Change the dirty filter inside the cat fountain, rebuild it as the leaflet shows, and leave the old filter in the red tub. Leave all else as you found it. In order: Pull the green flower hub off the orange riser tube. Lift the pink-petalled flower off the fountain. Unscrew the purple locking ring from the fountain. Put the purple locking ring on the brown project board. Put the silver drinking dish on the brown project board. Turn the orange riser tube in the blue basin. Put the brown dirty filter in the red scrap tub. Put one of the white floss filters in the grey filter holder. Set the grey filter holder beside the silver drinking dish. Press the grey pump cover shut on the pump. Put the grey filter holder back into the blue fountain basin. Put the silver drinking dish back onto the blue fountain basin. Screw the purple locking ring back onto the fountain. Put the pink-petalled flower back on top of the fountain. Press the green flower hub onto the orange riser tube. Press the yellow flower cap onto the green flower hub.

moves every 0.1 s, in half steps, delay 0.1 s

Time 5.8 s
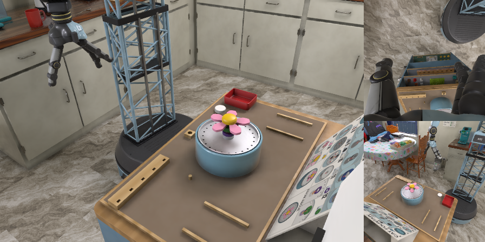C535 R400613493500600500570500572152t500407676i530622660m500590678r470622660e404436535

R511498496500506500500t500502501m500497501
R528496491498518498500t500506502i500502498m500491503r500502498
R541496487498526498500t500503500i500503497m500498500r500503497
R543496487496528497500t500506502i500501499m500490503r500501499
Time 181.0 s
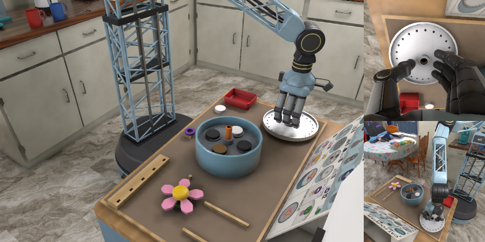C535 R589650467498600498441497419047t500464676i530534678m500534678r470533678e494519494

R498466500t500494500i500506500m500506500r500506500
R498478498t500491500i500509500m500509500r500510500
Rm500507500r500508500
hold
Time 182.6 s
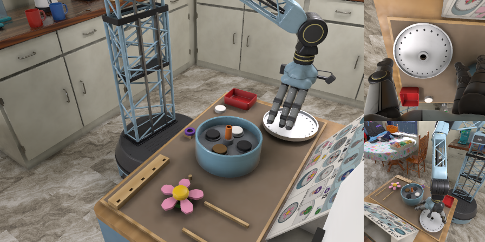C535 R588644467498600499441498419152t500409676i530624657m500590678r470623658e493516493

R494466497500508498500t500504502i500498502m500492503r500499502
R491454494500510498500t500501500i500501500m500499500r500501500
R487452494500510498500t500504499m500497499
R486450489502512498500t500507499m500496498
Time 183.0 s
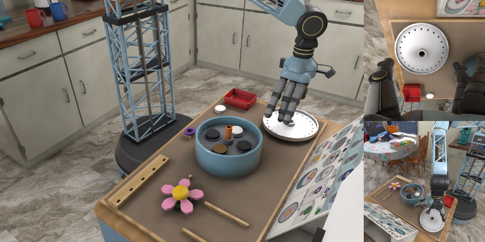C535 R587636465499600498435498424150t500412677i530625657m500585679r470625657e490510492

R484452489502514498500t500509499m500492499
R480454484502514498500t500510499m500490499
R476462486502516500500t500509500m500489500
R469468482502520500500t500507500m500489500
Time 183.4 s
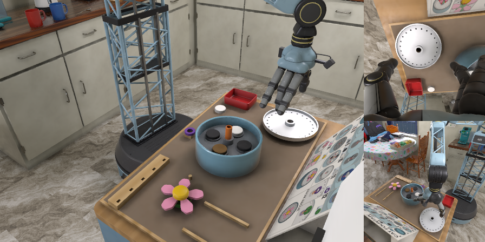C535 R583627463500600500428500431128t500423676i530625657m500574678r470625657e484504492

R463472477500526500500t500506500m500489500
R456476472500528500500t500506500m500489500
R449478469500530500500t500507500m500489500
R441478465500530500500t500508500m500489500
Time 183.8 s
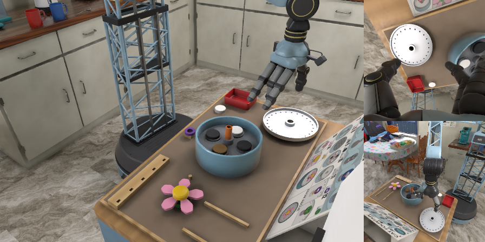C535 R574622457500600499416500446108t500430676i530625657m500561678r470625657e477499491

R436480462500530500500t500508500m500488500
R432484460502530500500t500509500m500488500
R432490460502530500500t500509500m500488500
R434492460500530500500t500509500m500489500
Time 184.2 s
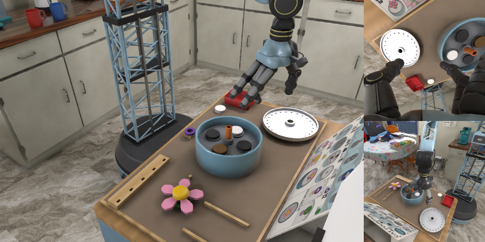C535 R561618449501600500406500465085t500439676i530625657m500547678r470625657e467496491

R438494463500530500500t500509500m500489500e455496500
R437496465500530502500t500509500m500488500
R435500464500530502500t500509500m500488500
R435504464500528500500t500510500m500488500
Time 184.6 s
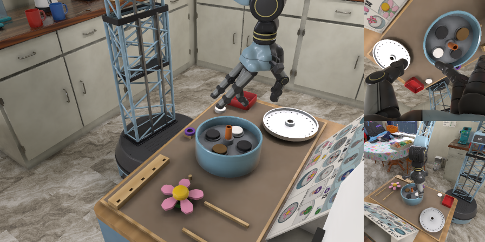C535 R548618442500600500401500486062t500448676i530625657m500534678r470625657e458494491

R437504467500528500500t500511500m500489500
R440506469500526500500t500512500m500494500
R448508473500526500500t500512500m500494500
R456510476500524500500t500512499m500494499
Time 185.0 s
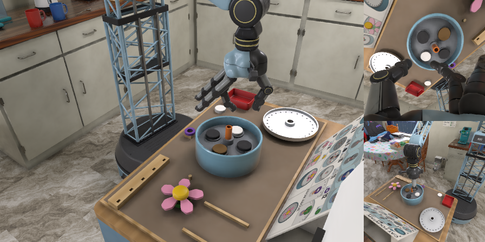C535 R536619435500600500400500506040t500460677i530625657m500524678r470625657e451494492

R465512480500522500500t500513499
R474518485500518502500t500513500m500495500
R482524489500512502500t500506500m500496500
R489532494500508500500t500505500m500496500
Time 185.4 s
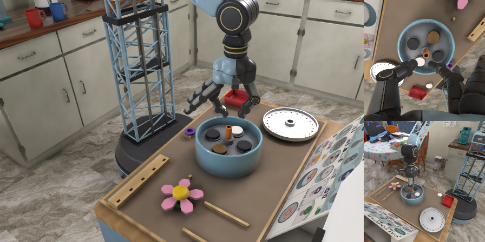C535 R530622432500600500402500518021t500474676i530625657m500518678r470625657e449496492

R491532494500508500500t500506500m500495500
R494520497m500495500
Rt500506500m500496500
Rt500506500m500495500
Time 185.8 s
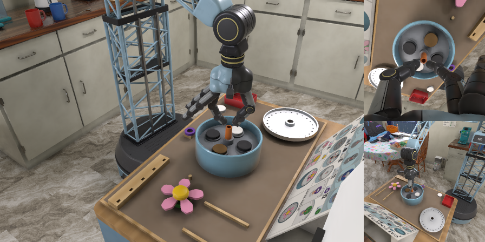C535 R529627431500600500402500522011t500479676i530625657m500512678r470625657e449499491

Rt500506500m500495500
Rt500506500m500495500
Rt500506500
Rt500506500
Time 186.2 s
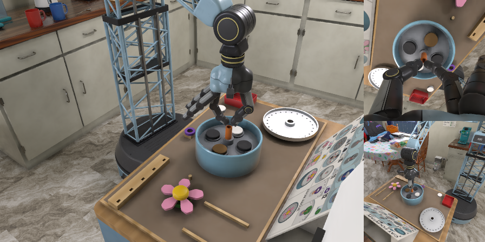C535 R529627431500600500402500522000t500485676i530625657m500507678r470625657e449499491

Rt500506500
R500502500t500503498i500499501m500495498
R498506502t500507497i500497503m500489495r500497503
R498508502t500511495i500493506m500482492r500493506
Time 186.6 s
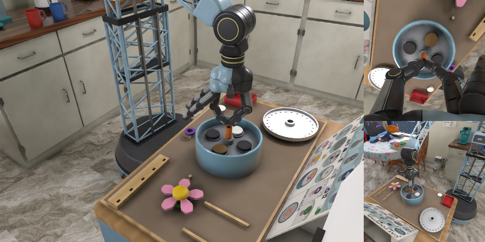C535 R529627431500600500402500522000t500488676i530624657m500507678r470624657e449499491

R498508502t500512495i500491507m500482491r500491508
R500508500i500492507r500492507
R500508500i500492506r500492506
R500508500t500511495i500492506r500492506
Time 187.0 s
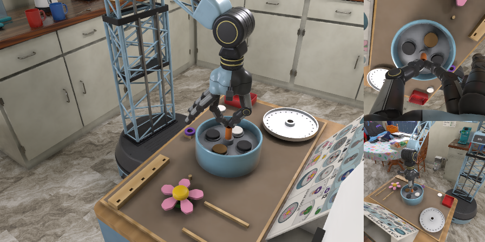C535 R528629431500600500402500522000t500489676i530615665m500506678r470614666e449500491

Ri500492505r500494504
R500508500i500492505r500495504
R500510500i500494504r500497502
Ri500493504r500498501
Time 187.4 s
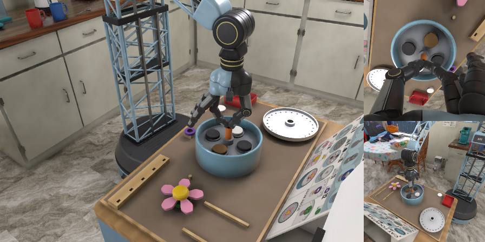C535 R528629431500600500402500522000t500489676i530605671m500506677r470608670e450501491

R500512500i500495502m500482492r500499500
R500514500i500498501
R500516500i500498501r500504497
R500518500i500496502
R500520500i500497501
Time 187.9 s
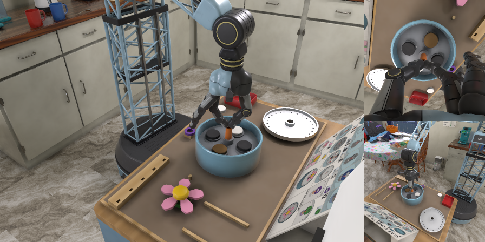C535 R528629431500600500402500522000t500488676i530601674m500506677r470601674e450501491

R500502498i500498501
R500502500i500498501
Ri500497501m500483492
Ri500498501
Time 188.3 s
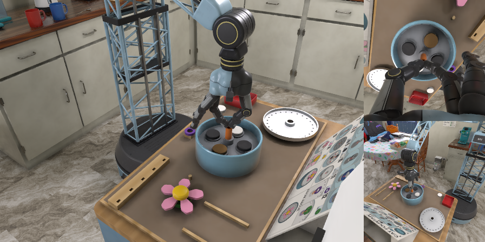C535 R528629431500600500402500522000t500488676i530597676m500506677r470601674e449501491

Ri500498500
hold
Rr500503498
R500502502t500509496i500507497m500488494
R500500502t500504498i500516491m500496498r500512492
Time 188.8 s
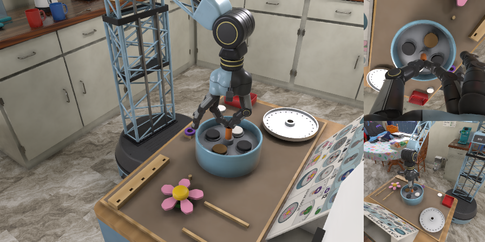C535 R528629431500600500402500522000t500488676i530595676m500506677r470600675e449501491

R500498500500498500500t500497500i500522487m500506500r500520486
R500496500t500499500i500520487m500503500r500520486
R500494500t500497500i500513491m500506500
R500492500t500499500i500509493m500502500r500505496
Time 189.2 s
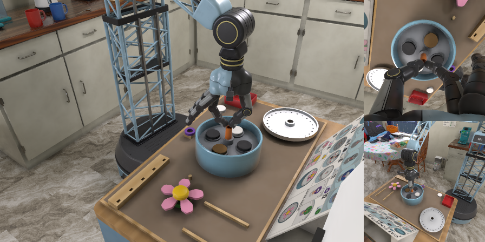C535 R528628431500600500402500521000t500487676i530618662m500510678r470619662e449500491

R500494500t500495500i500506495m500505500r500506495
R502496500t500493500m500507500
Rt500490500m500510500
R500498500t500488500m500512501
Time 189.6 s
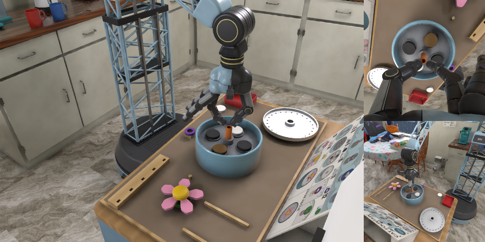C535 R529628431500600500402500521014t500481676i530624657m500517678r470623659e449499491

Rr500502498
hold
hold
Rm500501500r500503497
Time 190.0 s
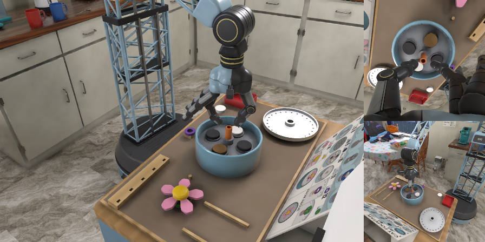C535 R528627431500600500402500521031t500472676i530624657m500526678r470623659e449499491

Rr500503497
R502504500
R502510500
R502512500
R502512500
R500512500
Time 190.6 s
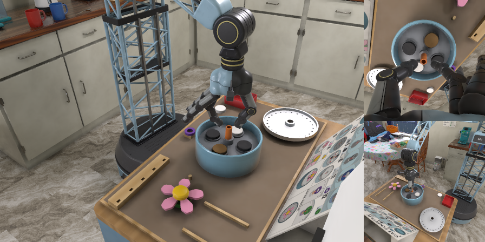C535 R529629431500600500402500521032t500472676i530624657m500526678r470622659e450501491

R500512500
R500512500
R500510500
R500512500
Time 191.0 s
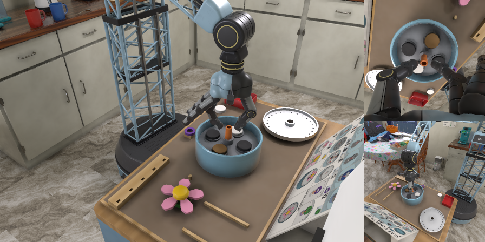C535 R529632431500600500402500521032t500472676i530624657m500526678r470622659e450503491

R500512500
R500512500
R500510500
hold
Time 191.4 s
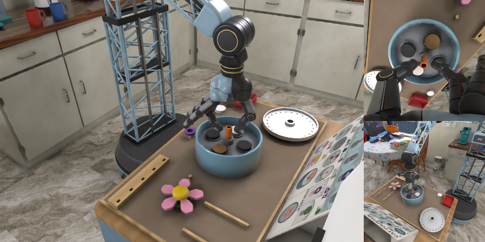C535 R529634431500600500402500521032t500472676i530624657m500526678r470622659e451504491

hold
hold
Rt500502500m500497500r500503498
Rt500505500m500494500
hold
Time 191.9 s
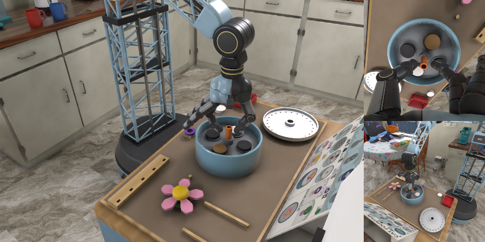C535 R529635431500600500402500521030t500472676i530624657m500525678r470623658e451504491

Rt500505500m500494500
Rt500505500
Rt500503499i500499501m500495498r500499501
Rt500501500i500501500m500499500r500501500
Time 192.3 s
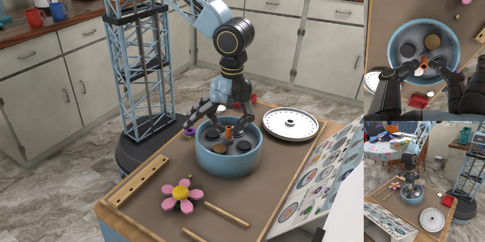C535 R529635431500600500402500521018t500478676i530624657m500519678r470625657e451504491

Rt500502500m500496499r500500501
Rt500505499i500496504m500492498r500495504
Rt500507498i500492507m500489496r500492507
Ri500490508r500492506
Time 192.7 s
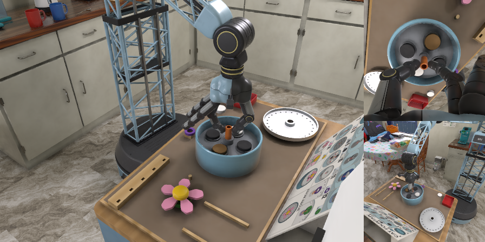C535 R529635431500600500402500521016t500478676i530622660m500517678r470622659e451504491

Rt500505498i500491507m500492497r500492506
Rt500504498m500494498r500492506
Rt500503499i500500499m500495499r500492505
Ri500503497r500493504
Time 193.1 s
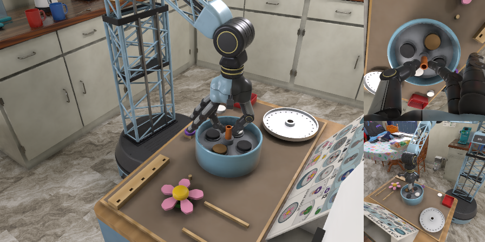C535 R529635431500600500402500521015t500479676i530610669m500517678r470613667e451504491

Rt500504499m500494498r500496502
Ri500506496m500494498r500498501
Rt500503499i500507495m500495498r500501500
Ri500508494m500496499r500503499
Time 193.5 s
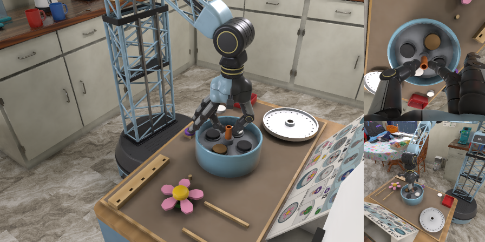C535 R529635431500600500402500521016t500479676i530610669m500517678r470607670e451504491

Rt500502499i500506495m500497499r500504497
Ri500506495r500505497
Rt500503499i500506495m500495498r500505496
Rt500506498i500504497m500491497r500501500
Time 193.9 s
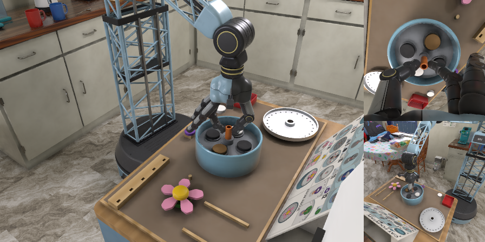C535 R529635431500600500402500521016t500478676i530613666m500517678r470613666e451504491

Rt500507498i500500499m500489496r500494504
Ri500497502r500492505
Rt500507498i500496502r500493504
Ri500499501r500493504
Ri500501499r500493504
